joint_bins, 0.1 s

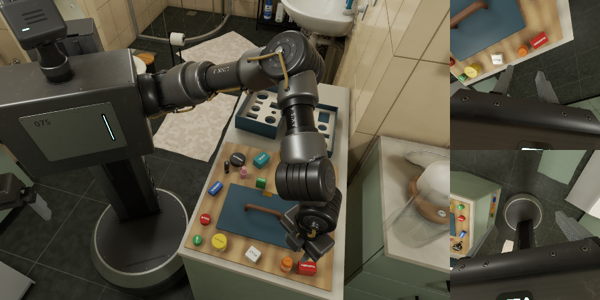R joints 131 19 -85 121 -84 43 -164, 371 -109 330, 0 0 -100, 0 -100 0, 110. L joints -45 140 26 90 -58 33 59, 538 469 180, 0 0 -100, 94 33 0, 43. Torso joints 644. Camera 741 224 868, -62 18 -77, 28 96 0

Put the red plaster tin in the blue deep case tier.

128 128 128 128 128 128 128 255 125 128 124 125 133 128 113 101 128
